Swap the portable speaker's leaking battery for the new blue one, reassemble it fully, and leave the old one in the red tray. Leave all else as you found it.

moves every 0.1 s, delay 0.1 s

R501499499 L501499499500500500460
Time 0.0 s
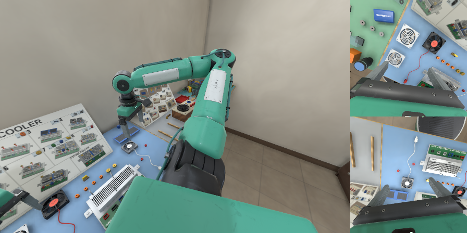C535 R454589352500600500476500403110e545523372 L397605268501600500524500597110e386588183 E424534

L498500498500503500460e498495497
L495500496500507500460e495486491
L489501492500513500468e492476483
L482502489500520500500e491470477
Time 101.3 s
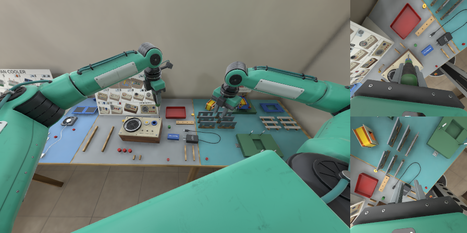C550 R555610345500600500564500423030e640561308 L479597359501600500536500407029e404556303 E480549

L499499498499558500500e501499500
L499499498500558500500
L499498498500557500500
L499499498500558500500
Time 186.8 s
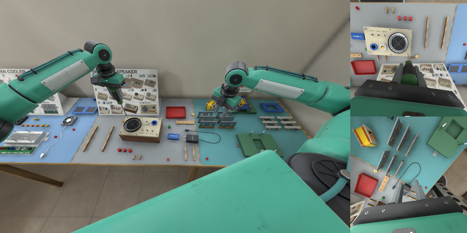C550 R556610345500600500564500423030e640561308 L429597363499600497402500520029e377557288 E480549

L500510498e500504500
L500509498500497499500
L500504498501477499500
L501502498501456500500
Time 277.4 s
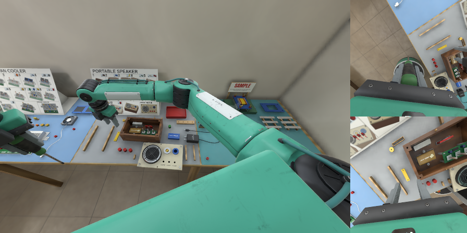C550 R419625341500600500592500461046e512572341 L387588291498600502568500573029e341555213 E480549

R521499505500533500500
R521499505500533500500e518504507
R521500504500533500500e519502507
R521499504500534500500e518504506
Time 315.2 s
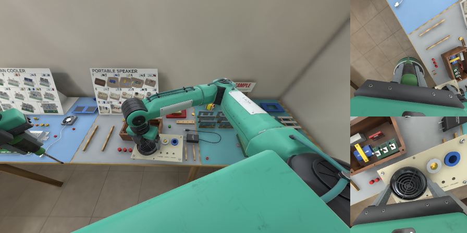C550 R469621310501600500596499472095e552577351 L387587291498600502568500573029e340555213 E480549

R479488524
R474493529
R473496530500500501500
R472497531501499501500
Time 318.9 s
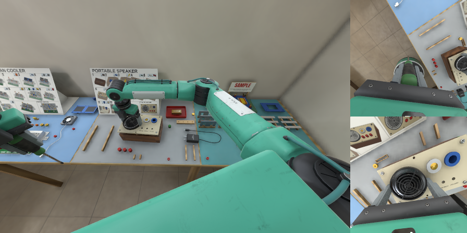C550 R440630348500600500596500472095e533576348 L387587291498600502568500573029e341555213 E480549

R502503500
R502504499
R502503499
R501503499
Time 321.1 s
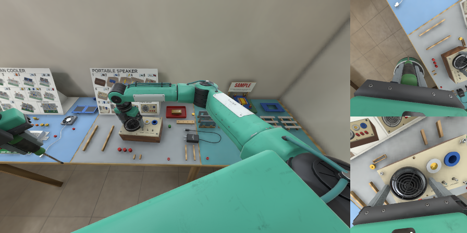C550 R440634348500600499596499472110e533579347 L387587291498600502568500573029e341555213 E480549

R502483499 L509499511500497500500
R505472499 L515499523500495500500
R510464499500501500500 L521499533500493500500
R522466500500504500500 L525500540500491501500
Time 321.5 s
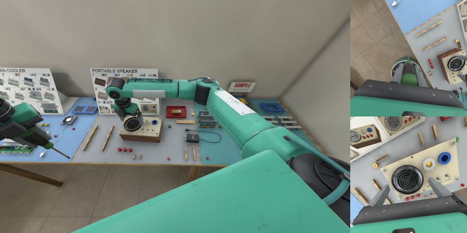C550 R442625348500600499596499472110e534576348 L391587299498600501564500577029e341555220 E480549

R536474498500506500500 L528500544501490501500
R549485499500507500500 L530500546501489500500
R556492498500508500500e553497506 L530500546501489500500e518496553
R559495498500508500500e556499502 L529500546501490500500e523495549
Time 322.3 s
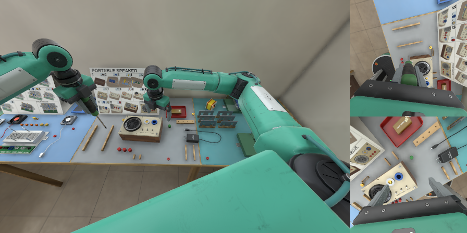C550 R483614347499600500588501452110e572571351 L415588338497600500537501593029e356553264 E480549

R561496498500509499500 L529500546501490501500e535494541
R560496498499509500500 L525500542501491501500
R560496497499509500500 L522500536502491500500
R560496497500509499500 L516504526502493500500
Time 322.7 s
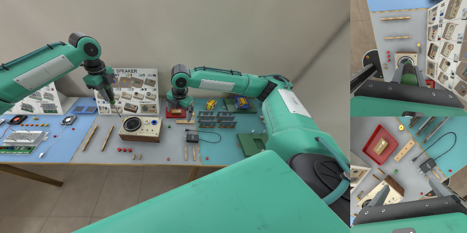C550 R509612346499600500581501441110e597570343 L426589357497600499523501597029e371551281 E480549

R559496498500508499500 L509510515501497500500
R559495498500509500500 L502513506
R558495497500509500500e549488459 L500513501
R556495497500508500500e545486457 L499508499
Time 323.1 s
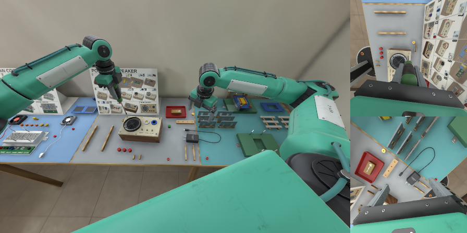C550 R534611346499600500572501431110e622567328 L430594363497600500519501598029e377553287 E480549

R551496498500507499500e537487460
R540497498500506499500
R527497499500504500500
R513498499500502500500 L499499499500499500500
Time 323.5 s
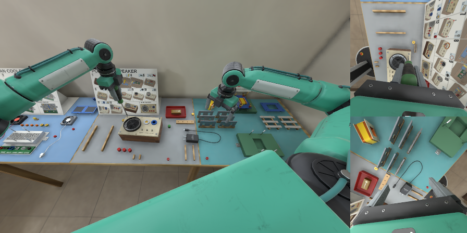C550 R554610345500600501565501424110e638562311 L430595363497600500519500598029e377554288 E480549

hold
R500499499
hold
hold
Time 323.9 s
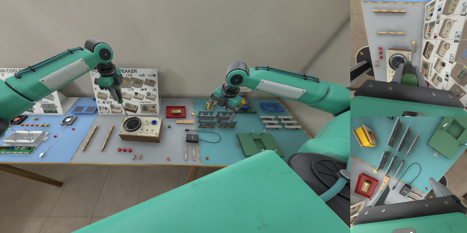C550 R556610346500600500564501423110e641561307 L430595363497600500518501598029e377554288 E480549

hold
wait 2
R498499498 L499499498
R497499498 L497499498
hold
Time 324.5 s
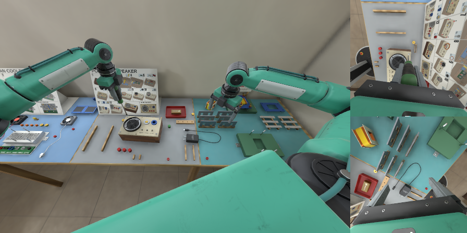C550 R556610345500600500564501423110e641561308 L429595363497600500518500598029e377554287 E480549

hold
hold
R500498499 L500499498
hold
R499498499
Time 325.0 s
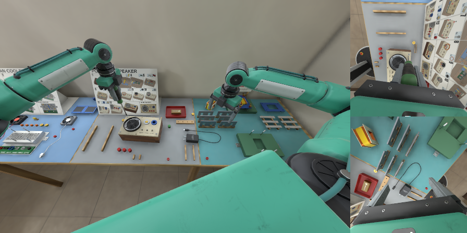C550 R556609345500600500564501423110e641561308 L429595363497600500518500598029e376554287 E480549

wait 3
L499500499
L498502499
L498504500500499500500
L498504500
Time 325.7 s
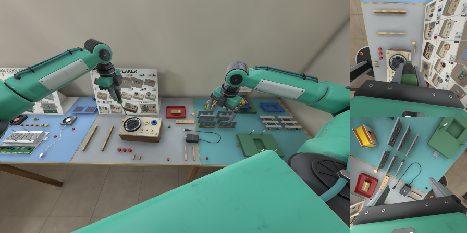C550 R556609346500600500564501423110e641561308 L429596363497600500518500598029e376555287 E480549

L498504500500499500500
L498504500
L499505499
L499505498
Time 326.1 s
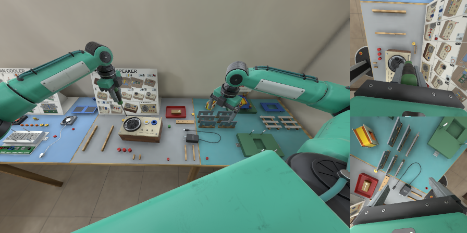C550 R556609345500600500564501423110e641561308 L428598364497600500516501599029e376556287 E480549

L499499498
L499499499
hold
hold
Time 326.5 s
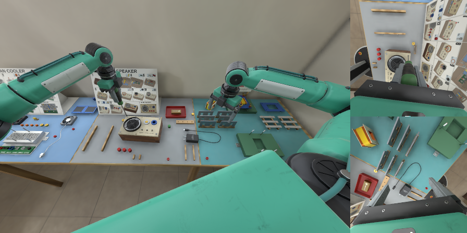C550 R556609346500600500564501423110e641561308 L428599364497600500516501599029e377556287 E480549

hold
hold
L499499498500503500500
L499501499500522500500
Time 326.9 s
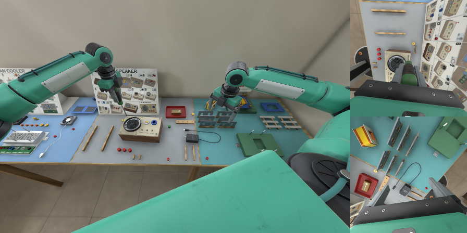C550 R556609346500600500564501423110e641561308 L428599364497600500517500599029e376556287 E480549

L499502500500542500500
L499502500500552501500
L500502500500554501500e499500500
L500502499499555501500
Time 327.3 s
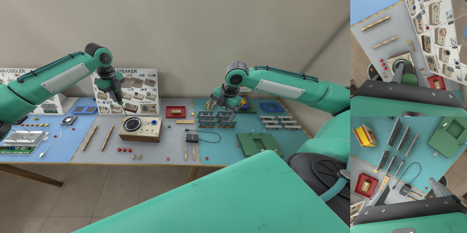C550 R556609346500600501564501423110e640561308 L428599365497600502563500578029e376557287 E480549

L500502499499555501500
L500502499499555500500e499501500
L500503498499555500500
L500503497499555501500
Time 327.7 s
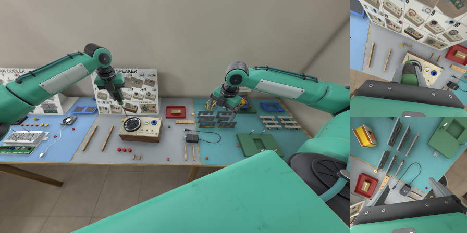C550 R555610346500600500564501423110e640561308 L429599365500600504600500508029e375557286 E480549

L500503497499555501500e500501500
L500503497499556501500
L499503496499556501500
L499503496499556501500e502500503
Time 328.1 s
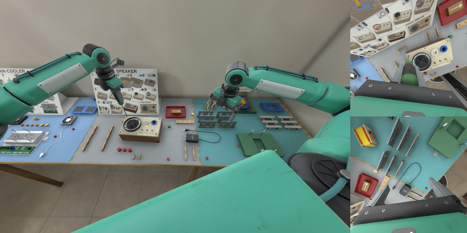C550 R555609346500600500564501423110e640561308 L430599364503600503567500426029e374557286 E480549

L499503496499555501500e502499502
L498503496499555502500e503500502
L498503496499556502500e503501503
L497503497499555502500e503501503
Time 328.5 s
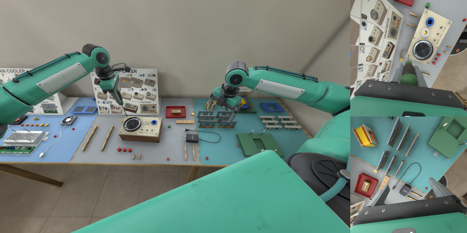C550 R555609346500600500564501423110e640561308 L430599364505600501501501400029e374557286 E480549

L497503497499555502500
L496503497499555501500
L496503497499554501500e503500503
L496503497499555502500e503497502
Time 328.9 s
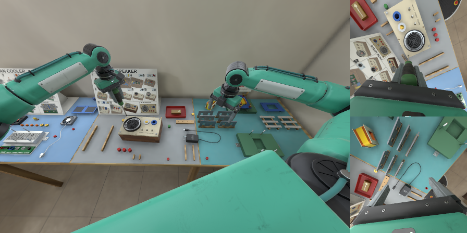C550 R555609346500600500564501423110e640561308 L429599363504600498421502438029e375557287 E480549

L496503498500552502500e503499503
L496503498499533502500e503500502
L497502498499512501500
hold
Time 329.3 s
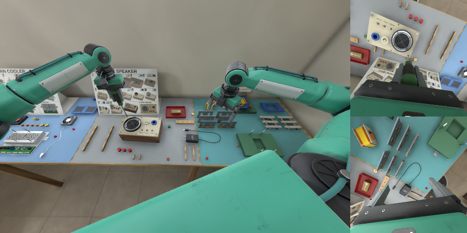C550 R555610346500600500564501423110e640561308 L429599363502600497400501493029e376556287 E480549

hold
hold
L499496498500499502500
L500491498500494502500
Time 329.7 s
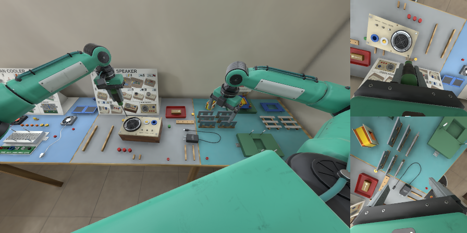C550 R555609346500600500564501423110e640561308 L429599363502600497400501493029e376556287 E480549

L500490499500474501500
L502495499500454500500e501498500
L502498499501445500500e501499501
L501498500501444500500
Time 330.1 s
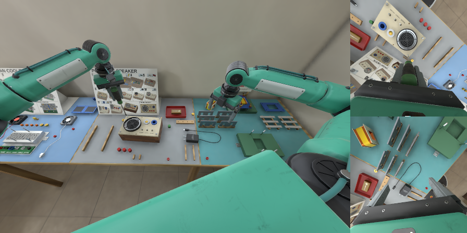C550 R556609345500600500564501423110e641561308 L430596363502600497414500448029e376554287 E480549

L500499501501443500500
L500500501501443499500e499500499
L500499500501442499500
L500498500500442500500
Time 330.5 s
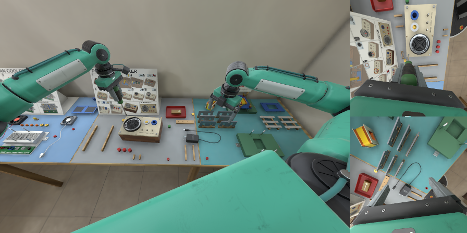C550 R556610345500600500564501423110e641561308 L430597364503600500482501402029e376555286 E480549

L499499501500442500500e501500500
L499499501501442500500
L498499500501442500500
L498498500501442499500e501499501
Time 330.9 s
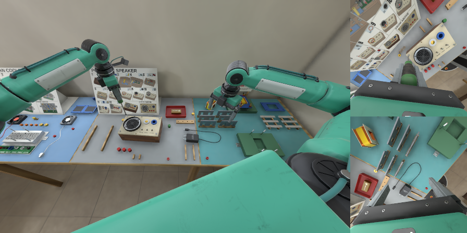C550 R556609345500600500564501423110e641561308 L430595364502600503563501423029e375554286 E480549

L497499500501443499500
L497499499500443500500
L498500498500443500500e502499501
L498499499501443500500
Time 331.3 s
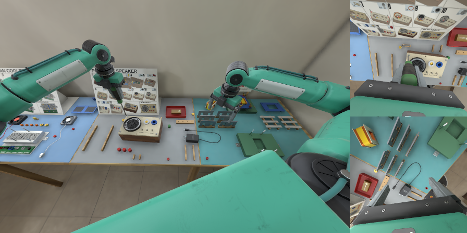C550 R556609346500600500564501423110e641561308 L429596365500600503600500497029e376554287 E480549

L497498498501442500500
L497499497501442499500e501499501
L497500497501442499500
L498500497501442500500
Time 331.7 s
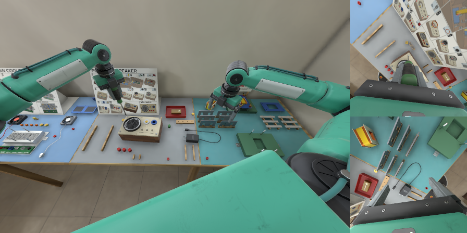C550 R556609346500600500564501423110e641561308 L428596365497600502567500574029e376554287 E480549

L499501496500443500500e503501502
Re500502501 L499500497501446500500
L499498498501467500500
L500498498500488500500
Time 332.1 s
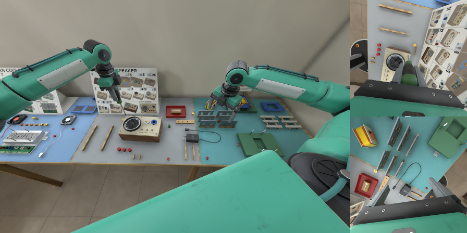C550 R556609345499600500564501423110e641562308 L428596364496600500494500600029e376553287 E480549

L500500497500498500500
hold
L499499499
L499499499
L501500498500500499500
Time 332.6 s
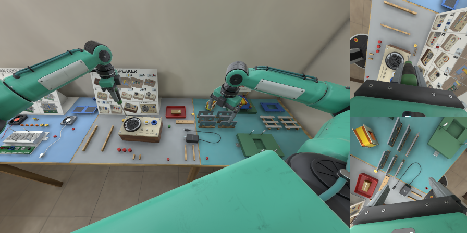C550 R556609346500600500564501423110e641561308 L428597364496600500489500599029e376553287 E480549

L502502498
L501505498
L500506499500504500500
L500504500500524500500
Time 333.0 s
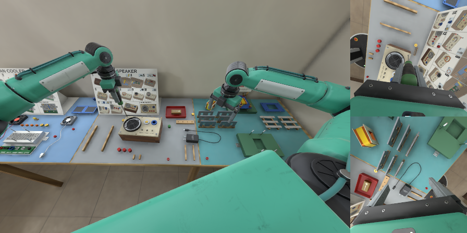C550 R556609346500600500564501423110e641561308 L428599364497600500490500599029e376554287 E480549

L500502500500545500500
L500502501499555500500
L501502501499558499500
L501502500499559499500e500502500
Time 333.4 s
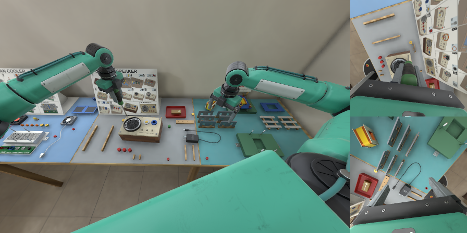C550 R556610346500600500564501423110e640561308 L429599365497600502553500585029e376555287 E480549

L502502500500559499500
L502502499500558499500
L502502499500559500500e500502500
L502502499499559500500
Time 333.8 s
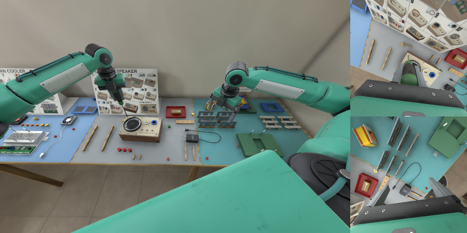C550 R556610346500600500564501423110e641561308 L429599365499600504599500516029e376556287 E480549

L502502498499559500500
L502502497500558499500e501502501
L501502497500559499500
L501502497500558499500
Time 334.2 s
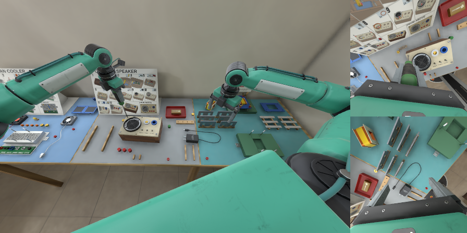C550 R556610346500600500564501423110e640561308 L430599365502600503576501435029e375556287 E480549

L501502497499559500500e501503502
L501502497499559500500
L500502496500558499500
L499502496500559499500e500502501
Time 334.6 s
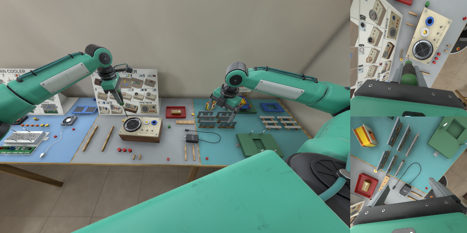C550 R556610346500600500564501423110e640561308 L431599364503600500499500400029e376556287 E480549

L499502496499559499500e501500501
L499502497499558499500e502501502
L499502497499558499500
L498502497499558499500
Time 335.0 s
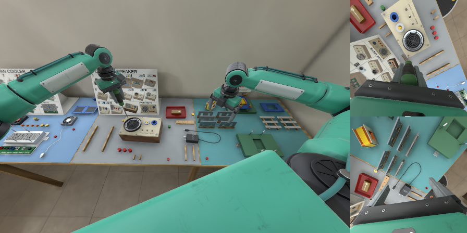C550 R556610346500600500564501423110e641561308 L430599363502600498423500436029e376556287 E480549

Re499500502 L498501497500554499500e501500501
L499496498500533499500
L500491498500507499500
L501490498500477499500
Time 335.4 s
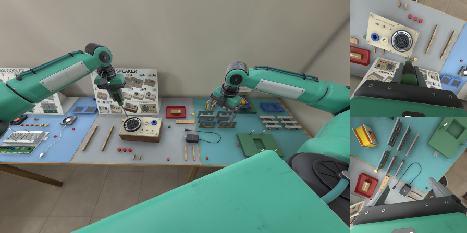C550 R556609346500600500564501423110e641561308 L430598363501600497400500491029e376555287 E480549

L501494499500455500500
L501498500500445500500e502499502
L501499500500443500500
L501499500501443500500
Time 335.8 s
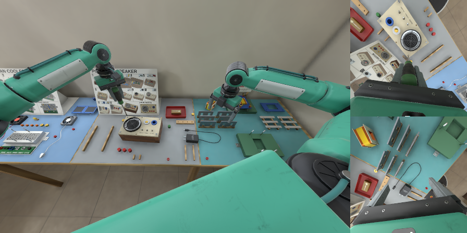C550 R556610345500600500564501423110e641561308 L430597363503600498427501432029e376555287 E480549

L501500500501443500500e500499500
L500499501500443500500
L499498501500442500500
L499499501500443500500e502499502
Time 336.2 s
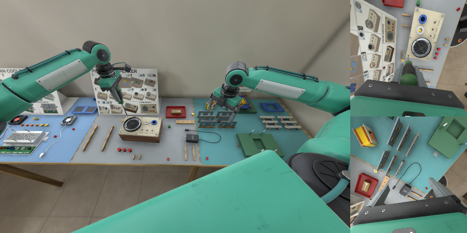C550 R556610345500600500564501423110e641561308 L431596364504600501515500401029e376555287 E480549

Re497503503 L498499500500443500500
L498498500501443500500e501499501
L498499500501442500500
L497498500501443500500e502497502
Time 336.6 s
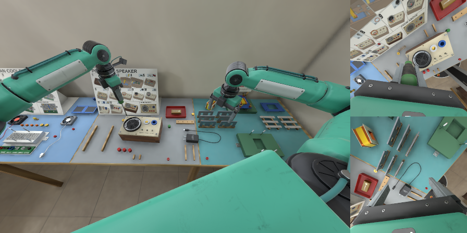C550 R556610345500600500564501423110e641561308 L430597365502600503578500438029e375554286 E480549

Re499503502 L497500499500443499500
L497499499500442499500e501498500
L498499498500442500500
L498497498501442500500
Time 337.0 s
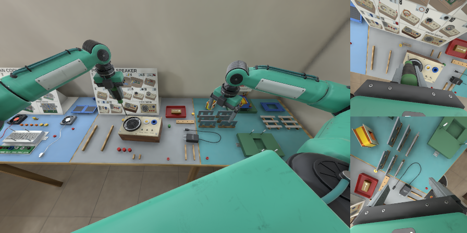C550 R556609345500600500564501423110e641560308 L429596365500600503598500519029e376553286 E480549

L498499497501443500500e502501502
L497500497500443500500
L498501497500442500500e502499501
L499501496501442500500
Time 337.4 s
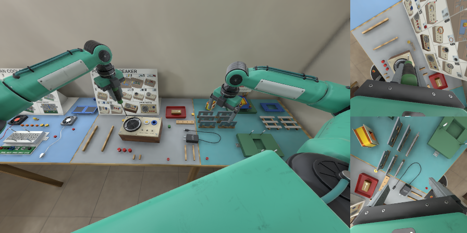C550 R556610346500600500564501423110e641560308 L429597364497600501550500587029e376553287 E480549

L499499497501446500500
L499499497500466500500
L499499498500488500500
hold
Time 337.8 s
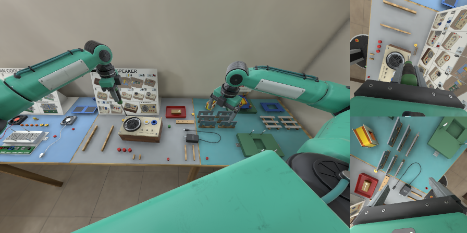C550 R556609345500600500564501423110e641560308 L428597364497600499490501599029e376553287 E480549

hold
L500500499
L500502499
L499505499
L499507498500504500500
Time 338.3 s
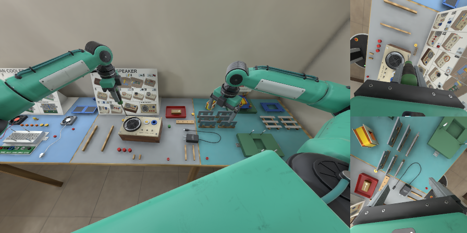C550 R556609346500600500564501423110e641560308 L428598364497600499489500599029e377554287 E480549

L500504499500524500500e501500501
L500502500500546500500e500500500
L500502501499556500500
L500502501499557499500e500502500
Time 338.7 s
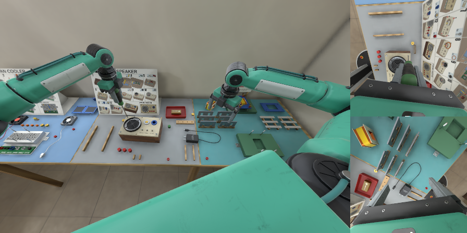C550 R556610346500600500564501423110e641560308 L428599364496600501534500594029e376554287 E480549

L501502501499558499500
L501502500500559500500
L502502499500558500500e499502499
L502502499500557499500
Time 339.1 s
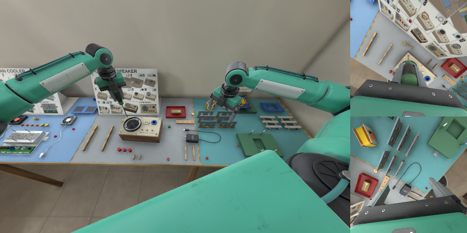C550 R555609346500600500564501423110e640561308 L429599365499600503597500525029e376554287 E480549

L502502499500558499500
L502502498500559500500e500502500
L502502498500559500500
L502502498500559500500
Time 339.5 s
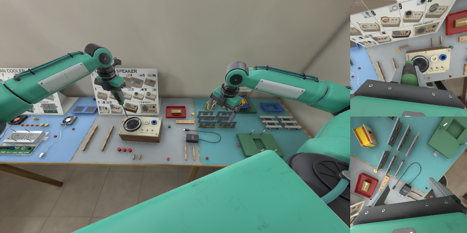C550 R556609346500600500564501423110e641560308 L430599365501600503587501451029e375554287 E480549

L501502497499558499500e501503501
L500502497499558499500
L500502496500558499500
Re499500502 L500502496500558499500e501502501
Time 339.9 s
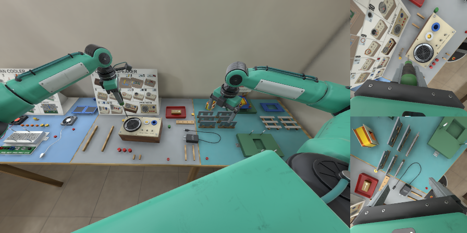C550 R556610346500600500564501423110e641561308 L431599364503600501509500400029e375556287 E480549

Re500504501 L500502496500558499500e501500502
L499502497500558500500e502503502
L499502497499558500500
L498502497499559499500e503501503
